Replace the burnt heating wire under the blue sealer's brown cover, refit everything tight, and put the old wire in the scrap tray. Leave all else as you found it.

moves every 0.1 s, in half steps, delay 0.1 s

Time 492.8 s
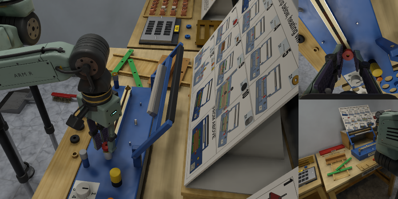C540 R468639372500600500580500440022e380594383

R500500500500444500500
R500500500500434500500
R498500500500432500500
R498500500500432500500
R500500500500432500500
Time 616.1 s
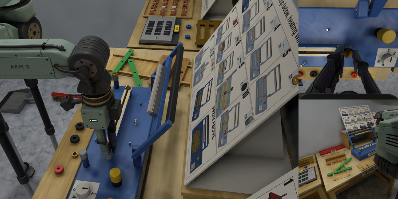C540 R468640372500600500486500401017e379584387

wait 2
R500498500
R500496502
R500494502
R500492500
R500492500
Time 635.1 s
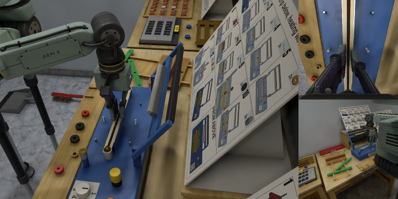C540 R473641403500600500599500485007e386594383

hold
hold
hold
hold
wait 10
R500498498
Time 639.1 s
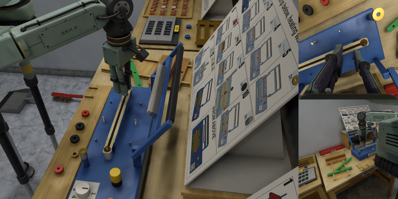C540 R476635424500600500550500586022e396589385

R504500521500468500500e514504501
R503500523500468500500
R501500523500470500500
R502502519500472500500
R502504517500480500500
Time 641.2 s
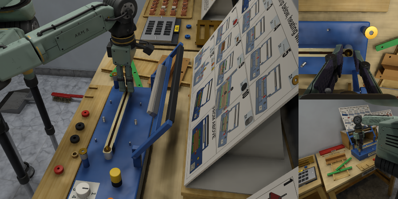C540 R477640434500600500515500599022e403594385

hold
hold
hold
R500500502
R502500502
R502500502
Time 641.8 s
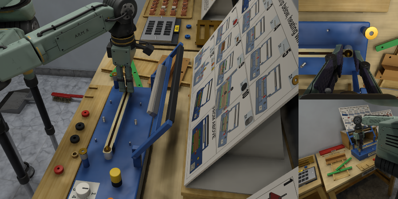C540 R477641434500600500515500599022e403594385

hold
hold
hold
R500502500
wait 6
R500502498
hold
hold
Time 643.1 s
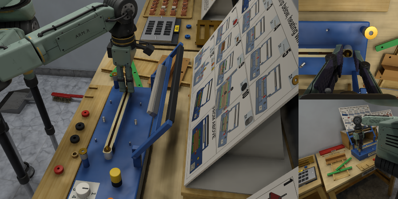C540 R478641434500600500515500599022e403594385

R500504500
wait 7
R500502500500500500491
hold
hold
hold
hold
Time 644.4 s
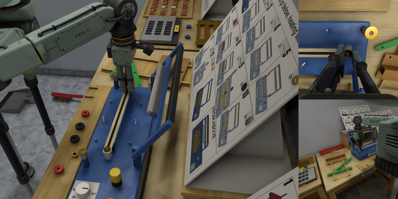C540 R478641434500600499515501599013e403594385

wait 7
R498502502
hold
hold
R500500500
hold
hold
hold
R500500500500500500506
hold
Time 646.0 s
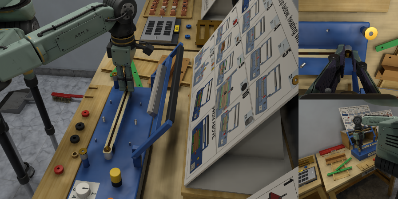C540 R477641434500600499515501599013e403594385

R500498500
hold
hold
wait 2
R500500498500504500500e496492499
R500500498500510500500
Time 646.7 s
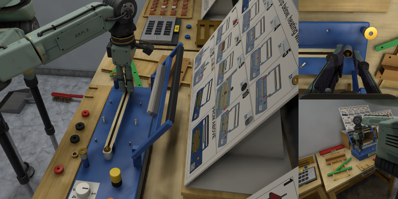C540 R477641434500600499515501599019e403594385

R500500500500520500500
R500500500500530500500
R500500500500536500500e493486503
R500500500500536500500
R500500500500536500500
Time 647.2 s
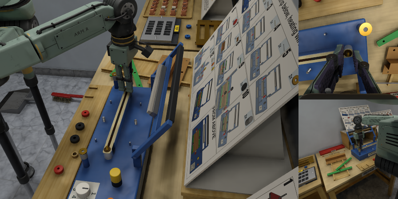C540 R477641434500600500536501593019e402592385

R502500500500538500500
R502500500500538500500e495482503
R500498500500536498500
R500498500500536500500
R500498500502538500500
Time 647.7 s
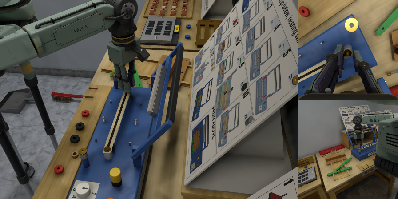C540 R478641434500600500566500575019e401588386

R500498500500538500500e493482505
R498498498500536500500
R500498498500536500500
R500500500500536500500e495484505
R500500500500534500500
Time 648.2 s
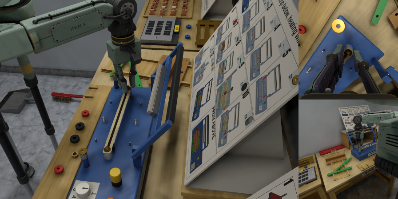C540 R478640434500600500588500548019e400584387

R500500498500534500500
R500500498500534500500e500504498
R500500500500532500500e504518493
R500500502500532498500
R500502502500530500500
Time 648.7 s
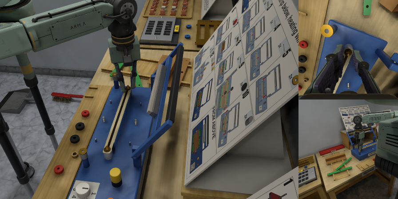C540 R478640433500600500599500517019e400584387

R500502500500530500500
R502500500500528500500
R500500500500524500500
R500500500500518500500
R500502498500510500500
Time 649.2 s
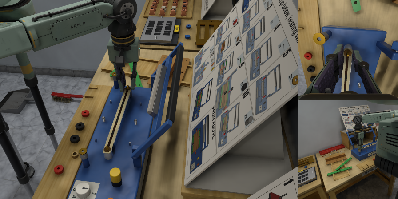C540 R478640434500600500599500490019e400582388

R500502498500504500500
hold
R500500502
hold
hold
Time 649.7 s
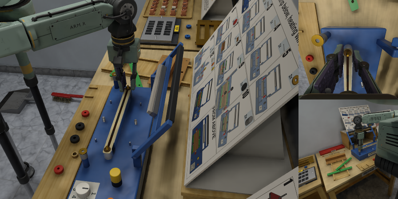C540 R478641434500600500599500485019e400582388

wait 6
R502500498
hold
hold
R500502500
R500502502
R500502502
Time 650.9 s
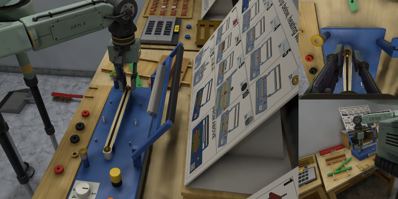C540 R478641434500600500599500485019e400582388

R500502500
hold
R500502500
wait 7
R500502500500500500494
hold
R500502498e496494501
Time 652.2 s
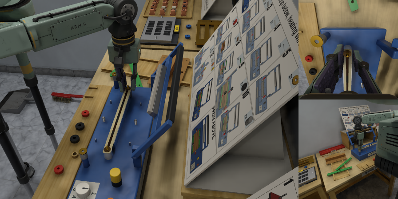C540 R478641434500600500599500485018e400582388

hold
hold
R498504498
hold
hold
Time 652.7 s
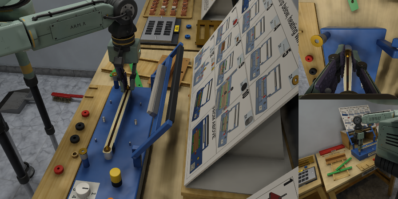C540 R478641434500600500599500485013e400582388

R498504500
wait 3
R500500500
R500498500500500500505
hold
R500498500
R500498502
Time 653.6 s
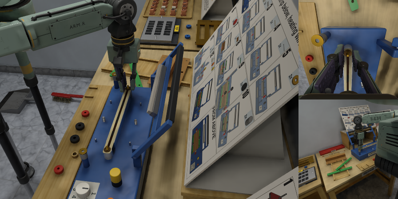C540 R478641433500600500599500485018e399582388

R501498504
R501500506
R501500506
R501500504
hold
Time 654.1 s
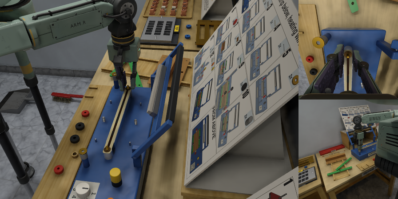C540 R478640435500600500599500485018e400581388

hold
hold
hold
hold
hold
hold
R498502502
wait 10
R502502500
hold
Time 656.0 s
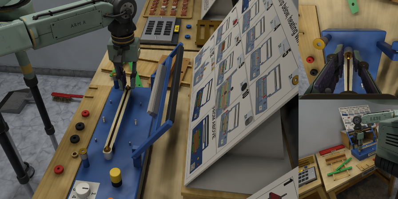C540 R478641435500600500599500485018e400581388

hold
R500502500
hold
R500502500
hold
R498502500
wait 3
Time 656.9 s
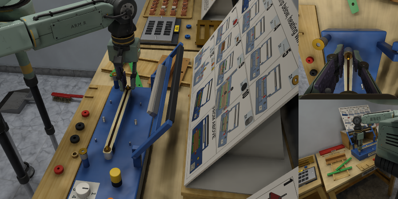C540 R478641435501600500599499485018e400582388

hold
hold
hold
R500502500
hold
hold
R500502500500500500497
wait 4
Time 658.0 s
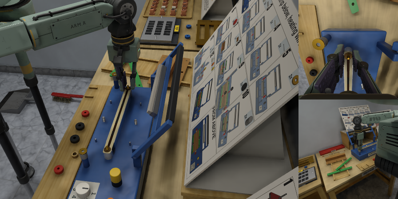C540 R478641435501600500599499485017e400582388

hold
hold
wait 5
R502500500
hold
R502500500500500500497
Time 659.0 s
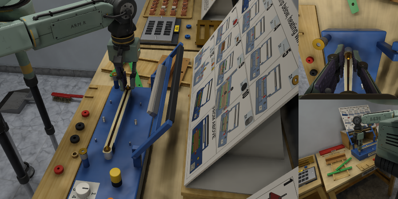C540 R478641435501600500599499485015e400582388

R502500500500500500503
R500500500
hold
hold
R500500500500500500497
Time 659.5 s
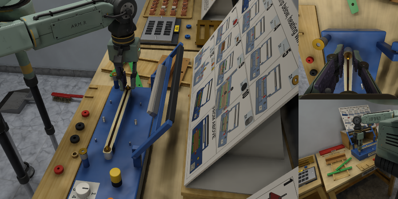C540 R478641435501600500599499485018e400582388

hold
hold
hold
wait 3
R500500500500500500505
hold
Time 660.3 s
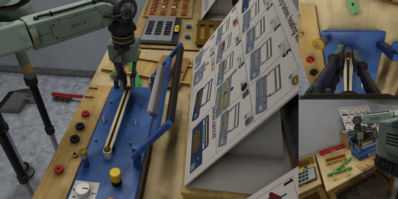C540 R478641435501600500599499485015e400582388

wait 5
R500502500
hold
hold
R502500500
hold
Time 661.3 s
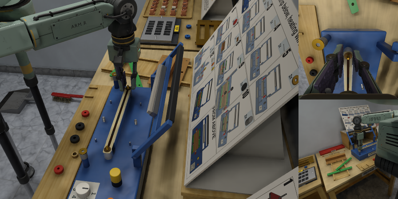C540 R478641435501600500599499485020e400582388

R504500501
hold
hold
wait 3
R500500500
R500498500500500500511
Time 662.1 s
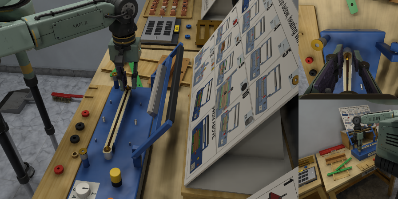C540 R478641435500600500599500485020e401582388

R498496500
R498496498
R499498496500508500500
R499500494500516500500e499512496
R499500494500518500500e502526490
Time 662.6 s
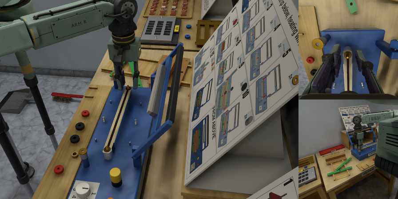C540 R478640435500600500598500481031e400581388

R499500496500518500500
R497500495500518500500
R497500495500516500500
R498500498500514502500
R498502500500512502500
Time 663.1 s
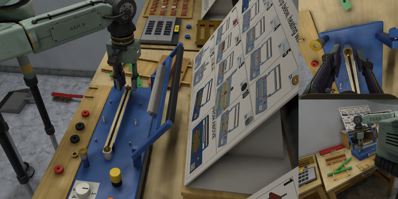C540 R477640433500600500594500465031e400584387

R498502500500506500500
hold
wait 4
R502502500
hold
R500502500
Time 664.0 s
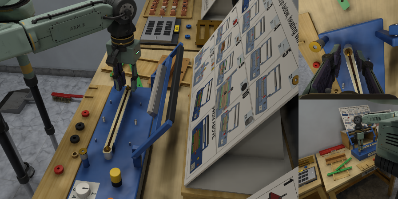C540 R477641433500600500592500462031e400584387

R500504500
R500504500
R500504500
R498504500
R498504500
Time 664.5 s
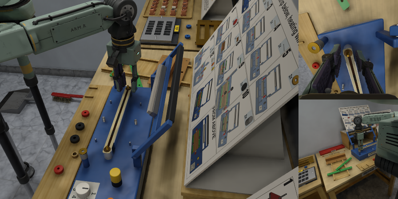C540 R477642433500600500592500462031e400584387

R500504500
hold
hold
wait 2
R502500500500500500487
hold
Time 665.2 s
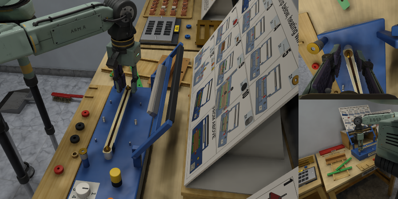C540 R477642433500600500592500462031e400585387

hold
hold
hold
hold
hold
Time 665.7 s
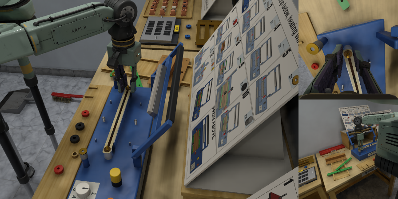C540 R478642433500600500593500462023e400585387

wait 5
R498500498
R498498498502502500500
R500496498
hold
R500498500
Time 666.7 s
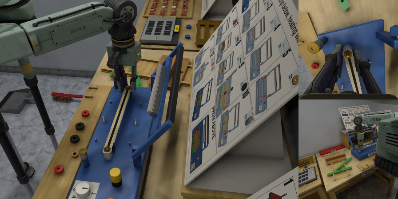C540 R478642433500600501593500463023e400585387

R500496500502502500500
hold
R500498500
hold
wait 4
R500496500502502498500
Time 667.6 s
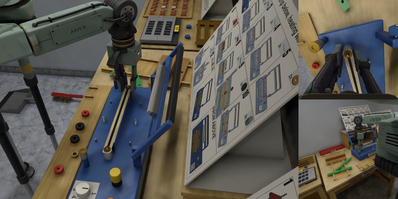C540 R478641433500600502593501463023e400585386

R500494500
R500494500
R500494500502504500500
R500492498504504499500
R500492498
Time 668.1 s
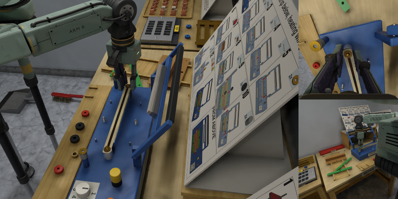C540 R478640433500600504593501462023e399586386

R500494498
R500494498502502500500
hold
R498496500502502500500
R498494498502502500500
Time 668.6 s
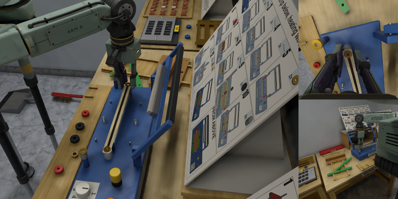C540 R478638433501600506593501462023e398586386

R500494498502502500500
R500496498502502500500
hold
hold
R500502498501502506500
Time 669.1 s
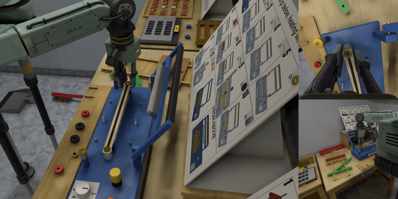C540 R478637433501600508593502463023e398587386

R502502498501502515500
R502500498502500519500e531488509
R502500500502500517500
R500500500502500517500
R500500500502500517500
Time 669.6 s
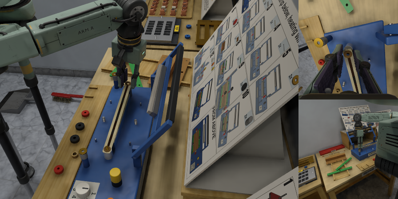C540 R478637433488599510592515464023e404586387

R500500500502500517500
R500502500500500518500
R500502500500500518500
R502502500501502515500e526494510
R500500500502502509500
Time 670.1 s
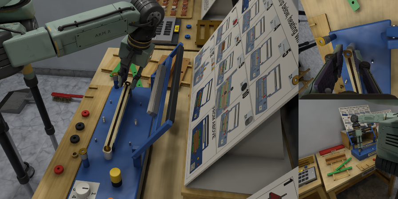C540 R479638433472595512589531465023e413586389

hold
R500500500500502502500
hold
hold
hold
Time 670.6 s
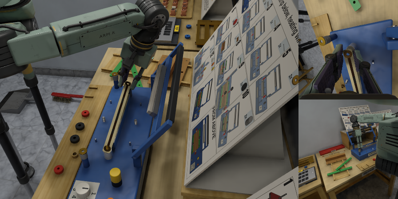C540 R479638433469594512588534466023e415586390

R500500500499502504500
R500500500500502508500
R500500500500500508500
R500500500500500508500
hold
R500500500500502502500
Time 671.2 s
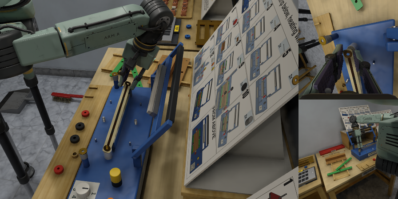C540 R479638433463592513586539467023e418586391

hold
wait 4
R500500500499502504500
R500500500500502508500
R500500500500502508500
R500500500500502508500
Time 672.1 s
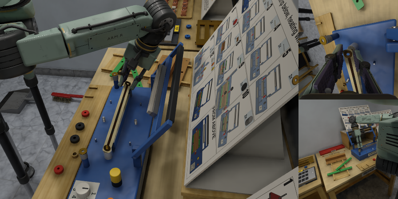C540 R479638433460591513585542467023e419586391

hold
hold
hold
hold
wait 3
R507500497500504500500
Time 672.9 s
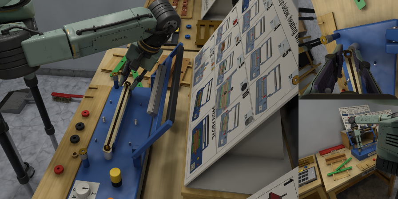C540 R479638433457589514583545467023e421587392

R511500496500506500500
R501500496500502500500
R490498498500498500500
R497498497498500502500
R505500495498506502500e503490505
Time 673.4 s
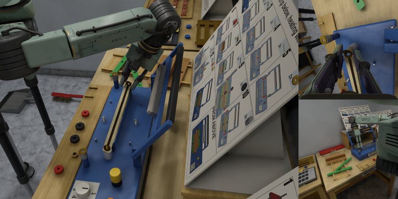C540 R479638433458589515583545468022e421587392

R501500496498504502500
R492498498498498500500
R497500497498500500500
R505502497498506502500
R500500498498502502500
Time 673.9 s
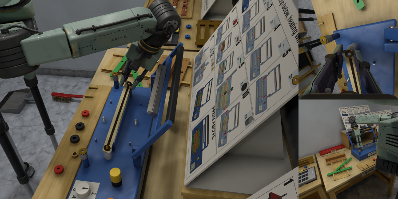C540 R480638433458589515583545467022e421586392

R490498500498498500500
hold
R498500498
hold
hold
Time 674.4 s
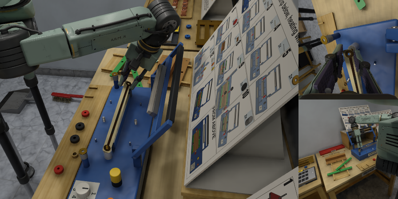C540 R479638433458590514583545467023e420587392

hold
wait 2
R498500500497502493500
R498500500496502483500
R496498499495504476500
R496498499496504472500e450488487
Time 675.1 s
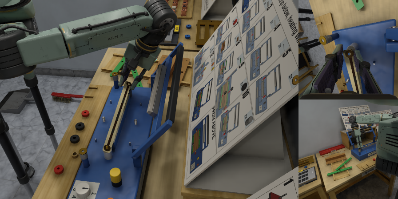C540 R479638433463592513586539467022e418586391

R496498499496504472500
R496498499494506472500
R496500499494506472500
R496502499495504474500
R496502499496504481500
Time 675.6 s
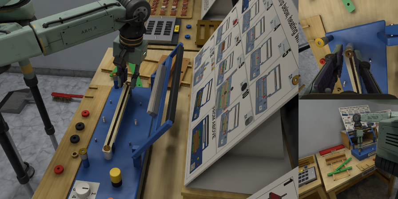C540 R478638433489599509592514463023e404585387

R498502500497504485500e470496497
R498504500498504491500
R498504500497502497500
hold
hold
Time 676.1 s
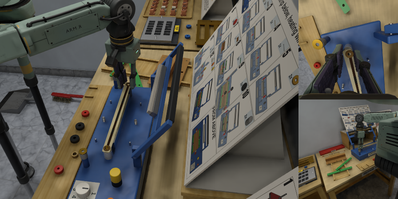C540 R478638433501600507593501463023e398585386

R500500498
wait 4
R498502500
hold
R498504500498502500500
hold
